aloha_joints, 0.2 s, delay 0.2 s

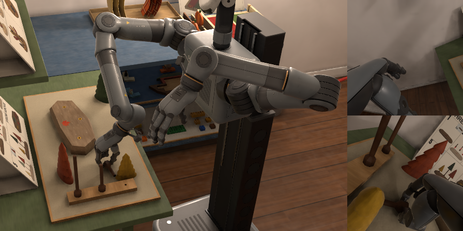R joints 96 41 -106 109 -128 66 -67, 482 -24 31, 0 1 -100, 99 -16 -1, 7, tips 13 30 122, 25 63 124, 6 44 66, -13 41 58. L joints 67 130 -29 140 109 -75 58, 416 315 417, 0 0 -100, -96 -27 0, 96, tips 17 13 122, 29 -106 123, 6 -107 125, -18 -107 121. Torso joints 627. Camera 964 1304 1297, -40 -70 -59, -89 46 5
[1.165, 2.266, -0.513, 2.438, 1.905, -1.313, 1.018, 1.00, 0.017, 0.013, 0.122, 0.029, -0.106, 0.123, 0.006, -0.107, 0.125, -0.018, -0.107, 0.121, 1.681, 0.708, -1.854, 1.905, -2.229, 1.160, -1.165, 0.07, 0.013, 0.030, 0.122, 0.025, 0.063, 0.124, 0.006, 0.044, 0.066, -0.013, 0.041, 0.058, 0.627]

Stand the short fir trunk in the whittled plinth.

[1.165, 2.265, -0.512, 2.438, 1.905, -1.314, 1.018, 1.00, 0.017, 0.013, 0.122, 0.029, -0.106, 0.123, 0.006, -0.107, 0.125, -0.018, -0.107, 0.121, 1.709, 0.768, -1.854, 1.978, -2.217, 1.176, -1.157, 0.00, 0.022, 0.056, 0.112, 0.023, 0.039, 0.113, 0.006, 0.045, 0.063, -0.013, 0.042, 0.057, 0.627]
